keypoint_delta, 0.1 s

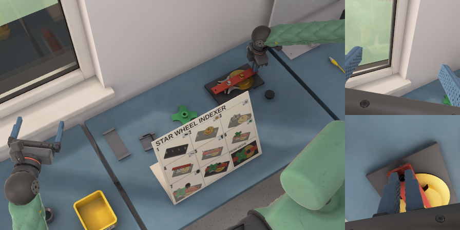R 349 1591 1275, 0 100 1, 31 1 -95, 9. L -395 1110 689, 6 7 100, 99 10 -7, 110. Base. Camera 1647, -1 84 54, 100 1 0

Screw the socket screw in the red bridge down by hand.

R500499500511500512489500487 L500500500500500500500499500 B500500500
